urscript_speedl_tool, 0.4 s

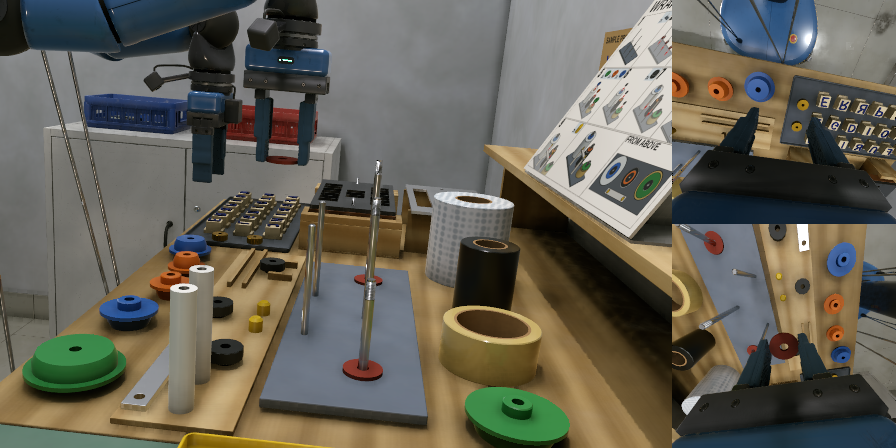R -55 104 763, -1 100 0, -100 -1 7, 39. L -188 174 998, 0 100 0, 7 0 100, 68. Base. Camera 303, 2 24 97, 100 -8 0

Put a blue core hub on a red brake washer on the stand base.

speedl(in_tool([0.070, -0.131, 0.001, 0.01, 0.01, -0.02]), a=5) # right
rq_move(176) # right
speedl(in_tool([0.015, -0.078, 0.064, 0.00, 0.00, 0.00]), a=5) # left
rq_move(71) # left
set_base([0.000, 0.000, 0.000])
